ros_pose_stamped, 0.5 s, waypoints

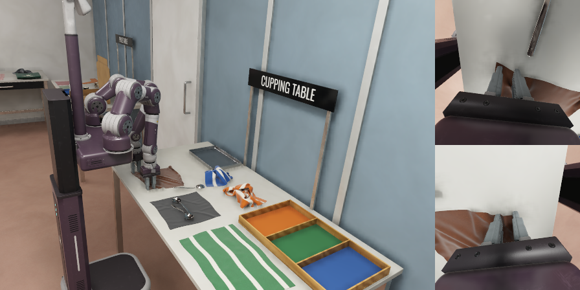R 258 -56 14, 0 0 -100, -100 0 0, 24. L 256 169 13, 0 0 -100, 100 0 0, 24. Base. Camera -324 -1560 885, 52 78 -36, 84 -53 6
right_pose: {position: {x: 0.2576, y: -0.0564, z: 0.0136}, orientation: {x: -0.706, y: 0.708, z: 0.000, w: 0.002}}
right_gripper: {position: 0.0244}
left_pose: {position: {x: 0.2558, y: 0.1686, z: 0.0132}, orientation: {x: 0.708, y: 0.706, z: 0.001, w: 0.000}}
left_gripper: {position: 0.0238}
base: {forward: 0.0000, left: 0.0000, turn_left: 0.000}

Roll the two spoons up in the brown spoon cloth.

right_pose: {position: {x: 0.2555, y: -0.0570, z: 0.0159}, orientation: {x: -0.707, y: 0.707, z: 0.001, w: -0.002}}
right_gripper: {position: 0.0243}
left_pose: {position: {x: 0.2529, y: 0.1688, z: 0.0125}, orientation: {x: 0.706, y: 0.708, z: 0.000, w: -0.003}}
left_gripper: {position: 0.0242}
base: {forward: -0.0007, left: -0.0001, turn_left: 0.000}
